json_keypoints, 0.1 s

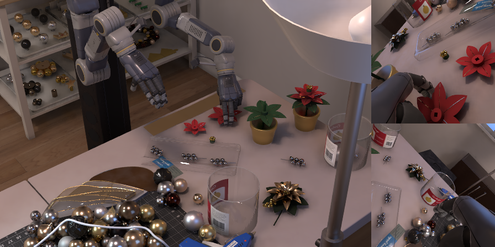R 375 -258 271, 0 0 -100, 100 0 0, 96, tips 15 -12 123, 21 106 124, 4 106 125, -13 107 122, -28 104 102. L 413 77 20, 2 -1 -100, -75 66 -2, 72, tips 15 -5 125, 23 -91 125, 7 -92 125, -9 -41 58, -21 -40 53. Base. Camera 1375 -1289 1234, -51 61 -60, 78 62 -3
{"right": {"points": [375.2, -258.2, 390.8, 316.9, -258.2, 270.9, 432.9, -258.2, 270.7], "thumb": [14.9, -12.0, 123.1], "index": [21.1, 105.6, 124.2], "middle": [3.9, 106.2, 125.3], "ring": [-12.6, 106.7, 121.6], "little": [-28.2, 104.3, 102.2]}, "left": {"points": [410.6, 77.8, 139.9, 378.5, 107.0, 19.1, 446.9, 46.1, 20.9], "thumb": [15.0, -4.6, 124.7], "index": [23.0, -91.0, 125.1], "middle": [7.0, -91.5, 124.9], "ring": [-9.5, -40.6, 58.3], "little": [-21.0, -39.9, 53.3]}, "base": [0.0, 0.0, 0.000]}

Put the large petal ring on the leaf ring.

{"right": {"points": [374.9, -258.2, 390.9, 316.7, -258.2, 271.0, 432.7, -258.2, 270.8]}, "left": {"points": [410.4, 77.8, 148.4, 383.9, 102.0, 27.7, 441.2, 51.0, 29.2], "thumb": [15.2, -19.3, 124.9], "index": [23.1, -83.5, 125.5], "middle": [6.6, -86.0, 125.2], "ring": [-9.5, -41.4, 56.8], "little": [-20.9, -40.6, 52.4]}}
